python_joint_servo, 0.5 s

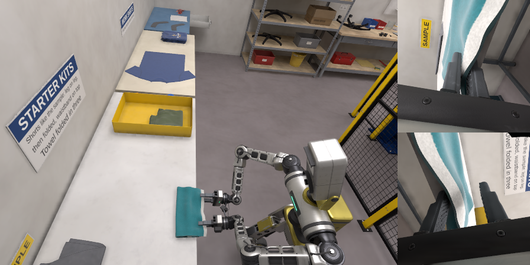R joints 61 41 -120 104 -44 -85 36, 501 -190 824, 100 -2 0, 0 1 100, 44. L joints 72 -2 -127 86 -5 -91 38, 512 -34 810, 98 -2 -19, -19 -1 -98, 9. Torso joints 375. Base. Camera 663 496 2010, -9 -72 -68, -99 3 11
right.servo_j([1.072, 0.720, -2.090, 1.819, -0.771, -1.490, 0.633])
right.gripper.move(0.044)
left.servo_j([1.259, -0.028, -2.223, 1.501, -0.088, -1.581, 0.658])
left.gripper.move(0.009)
torso.move(0.375)
base.move(0.000, 0.000, 0.000)

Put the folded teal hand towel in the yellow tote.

right.servo_j([1.105, 0.709, -2.098, 1.801, -0.725, -1.457, 0.641])
right.gripper.move(0.040)
left.servo_j([1.258, -0.029, -2.223, 1.497, -0.088, -1.580, 0.659])
left.gripper.move(0.004)
